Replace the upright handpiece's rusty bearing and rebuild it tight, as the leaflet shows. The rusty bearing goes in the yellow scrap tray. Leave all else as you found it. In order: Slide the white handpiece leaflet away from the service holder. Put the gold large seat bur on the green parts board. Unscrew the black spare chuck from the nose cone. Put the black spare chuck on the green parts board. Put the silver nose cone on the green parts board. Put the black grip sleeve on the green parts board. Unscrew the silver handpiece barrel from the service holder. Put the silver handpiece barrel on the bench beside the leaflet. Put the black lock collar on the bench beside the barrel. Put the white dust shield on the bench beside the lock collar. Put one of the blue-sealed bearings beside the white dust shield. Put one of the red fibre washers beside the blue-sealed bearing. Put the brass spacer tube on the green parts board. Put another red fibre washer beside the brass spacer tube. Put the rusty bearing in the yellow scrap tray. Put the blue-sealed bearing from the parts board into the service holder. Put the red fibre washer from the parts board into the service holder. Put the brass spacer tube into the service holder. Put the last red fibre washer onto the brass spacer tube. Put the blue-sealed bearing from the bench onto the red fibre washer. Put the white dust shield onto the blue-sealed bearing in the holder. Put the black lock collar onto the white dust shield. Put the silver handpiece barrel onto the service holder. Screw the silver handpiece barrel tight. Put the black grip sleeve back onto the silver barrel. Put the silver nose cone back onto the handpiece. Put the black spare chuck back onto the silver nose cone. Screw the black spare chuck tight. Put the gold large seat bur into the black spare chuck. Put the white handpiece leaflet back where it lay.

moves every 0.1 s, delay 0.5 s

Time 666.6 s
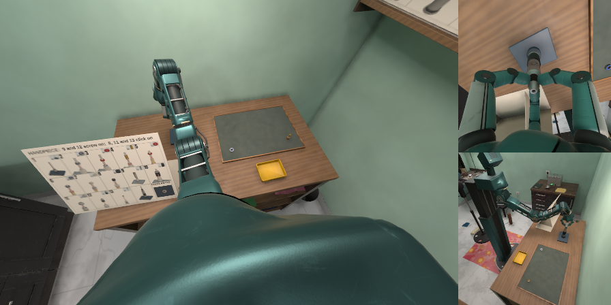C559 R436625378501600500587499451014t500484636i512507636m487507635e470598315

R501499498500499500500t500498500
R501500498500505499500t500498500i501501500m498501500
R501500498500523499500t500498500i502501500m498501500
R500500498500544500500t500498500m498501500
R500500498500555501500
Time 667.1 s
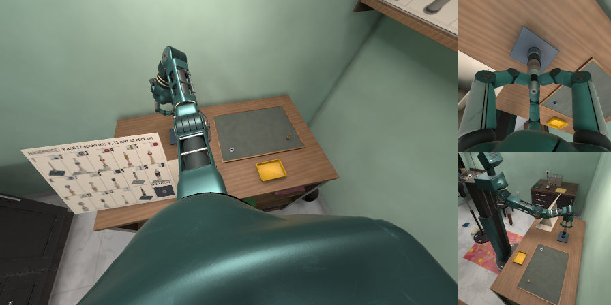C559 R436625378500600500595500532014t500484636i513507636m487508635e471583321

R500500498500557500500i502501500m498501500
R500500498500557500500i502501500
R499500499501553500500t500503500i497499500m502499501
R499500499501534500500t500505500i496498500m503498501
R500500499501515500500t500505500i496498500
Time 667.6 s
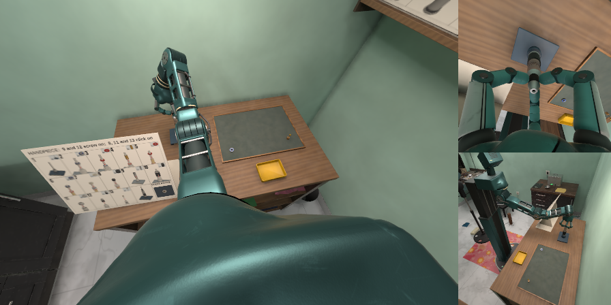C559 R436625378500600500600500491021t500480636i515509636m484509636e471595317

Rt500504500i496497500m504498500
R501500498500497499500t500501499i497498498m503498498
R501500498499477499500t500506495i491495493m509495493
R501500498499456500500t500511492i486492488m515492488
R501499499500444500500t500512492i484491487m515491488
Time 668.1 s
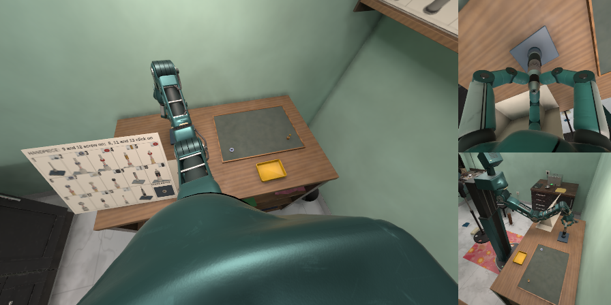C559 R436625378499600500563500422017t500483636i514508637m485509637e468602311

R501499499500441501500
R501499499500441501500
R501499498500445501500t500508494i488493491m512493491
R501499498500464501500t500503498i496497497m504498497
Rt500499500i501500500m499500500
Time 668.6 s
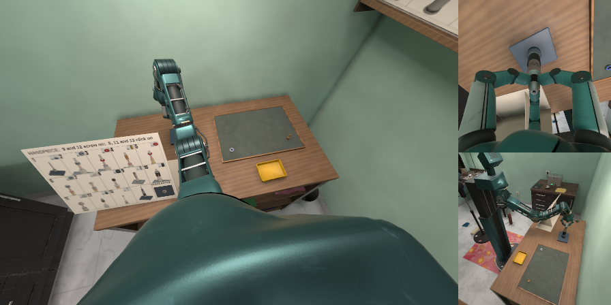C559 R436625378500600499587499451014t500484636i513507636m487508635e470598315

Rt500499500
R501499498500505500500t500498500i501501500m499501500
R501499499500524500500t500498500i502501500m498501500
R501500499500544500500t500497500m498501500
R500500498500555500500
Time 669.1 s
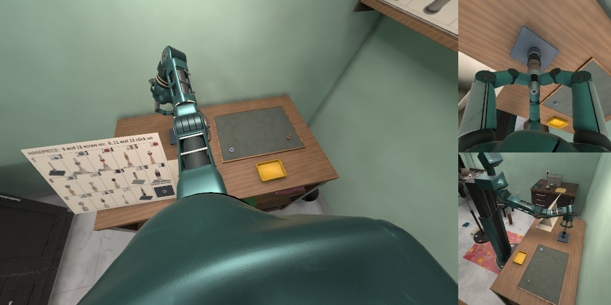C559 R436625378500600500595500532014t500484636i513507636m487508636e471583321

R500500497500557500500
R499500498501557500500i502501500m499501500
R499500498501553500500t500503500i498499500m502499500
R499499499501535500500t500505500i496498500m504498500
R500500499500516500500
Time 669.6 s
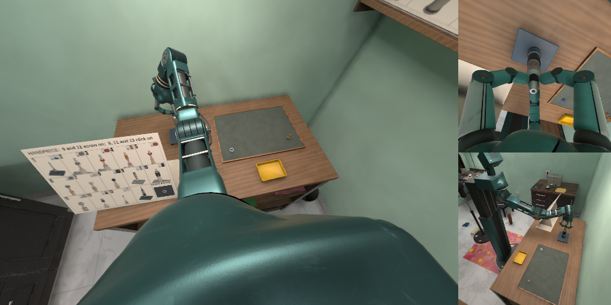C559 R436625378500600500600500492021t500480636i516509636m484509636e471594317

Rt500504500i496498500m501499500
Rt500501499i497498498m503498498
Rt500506496i491495493m510495493
Rt500508494i489493491m512493491
hold
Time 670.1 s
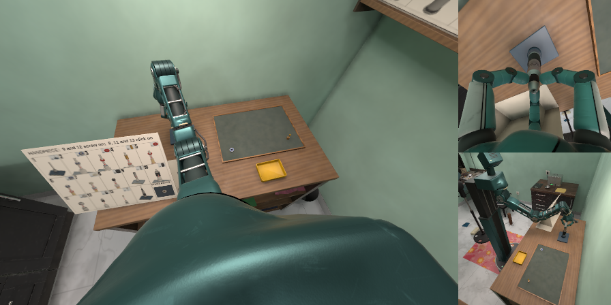C559 R436625378500600500562500422017t500483636i514508637m485508636e467602311

hold
R501499498500477500500
R501499498500454500500
R501499499500442500500i489494491
R501499499500441501500t500509494i487493490m513492490
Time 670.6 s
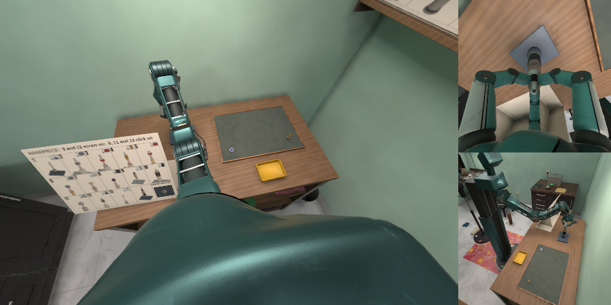C559 R436625378500600500561500421014t500484635i513507636m487508636e467602311

R501499498500440501500t500510494i486492489m514492489
R501499498500444501500t500508495i488493491m512493491
R501499498500465501500t500503498i496498497m504497497
Rt500499500i501500500m499500500
Rt500498500
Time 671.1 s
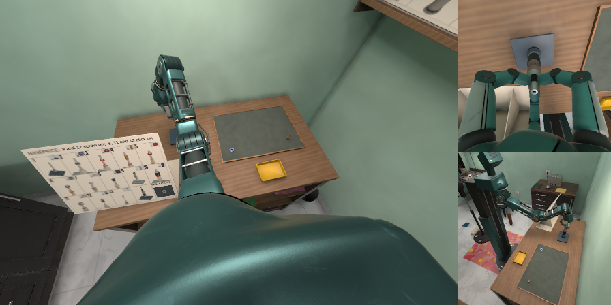C559 R436625378501600500598499480014t500484635i513507636m487508635e471595317

R501499498500504500500t500498500i501501500m498501500
R501500499500523500500t500498500i502501500m498501500
R501500498500544500500t500498500m498501500
R500500498500555500500
R500500498500557500500
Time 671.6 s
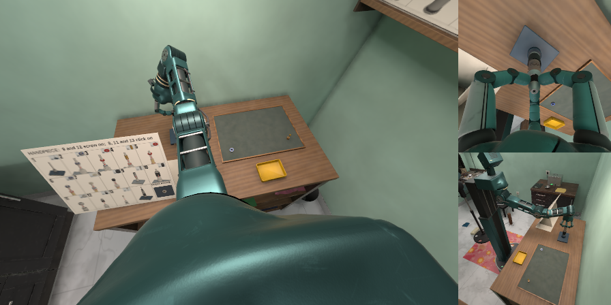C559 R436625378500600500595500532017t500483636i514508636m486508636e471583321

R499500498500557500500
R499500498501553500500t500503501i498499500m502499501
R499499499501534500500t500505501i496498500m504498501
R500500499501515500500i496498500
Rt500499500i496498500m501500500
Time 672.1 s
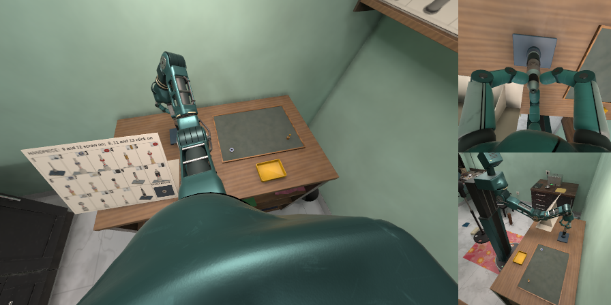C559 R436625378501600499593499462022t500480636i516509636m484509636e470597315

R501500498500497500500t500502498i496498498m504498497
R501500498500477500500t500508495i491495493m510494492
R501500499500456500500t500510493i489494490m512493490
R501500499500444500500i489493491
R501499499500442500500t500510493i487493490m513492490
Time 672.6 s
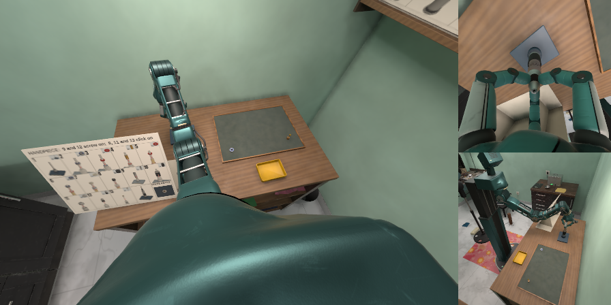C559 R436625378500600500561500421016t500483637i513508637m486508637e467602311

R501499499500441500500t500511492i486492488m514491489
R501499498499445501500t500509494i489493491m512493491
R500499498499464501500t500503498i496498497m504497497
Rt500499500i501500500m499500500
Rt500498500
